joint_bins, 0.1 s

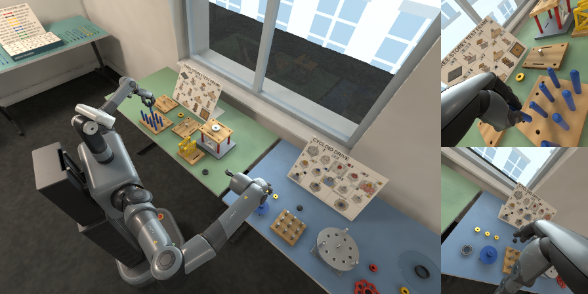R joints 69 108 -66 106 -83 54 -161, 539 -359 305, 0 0 -100, 100 0 0, 96, tips 17 -13 122, 29 106 123, 6 107 125, -18 107 121. L joints -18 54 40 95 79 -80 -36, 390 633 135, 0 0 -100, -97 25 0, 4, tips 17 -35 123, 24 -52 124, 6 -60 125, -13 -42 57. Torso joints 591. Base. Camera 140 -670 1207, 35 52 -78, 85 -52 3

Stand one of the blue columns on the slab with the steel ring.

128 128 128 128 128 128 128 255 128 128 128 128 128 128 128 128 128 128 128 128 130 130 124 131 127 130 134 0 128 128 128 128 128 128 128 128 128 128 128 128 128 128 128 128
